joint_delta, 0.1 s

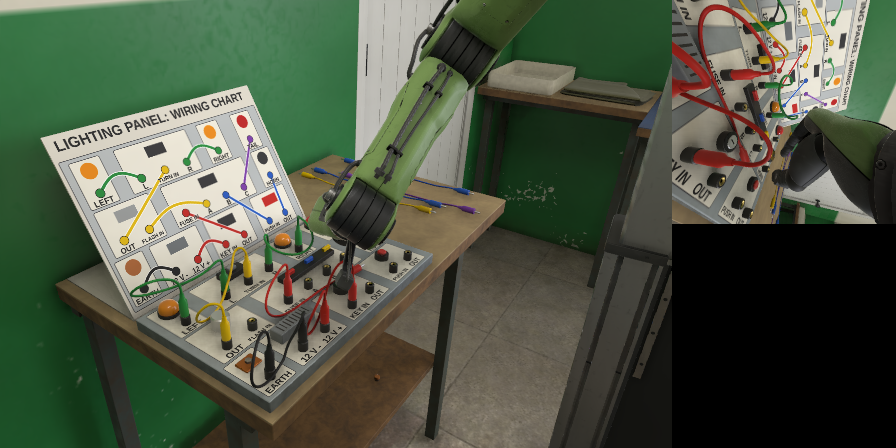R joints -28 36 89 -110 81, 51 -487 917, -77 6 -64, -10 -99 4, 12, tips 15 28 124, 15 66 125, 6 44 74, -10 40 67. Torso joints 920. Camera 697 -128 1332, -76 -46 -47, -52 85 1

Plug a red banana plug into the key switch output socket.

R508494480511500493t501507498i501493498m500500499r500500498
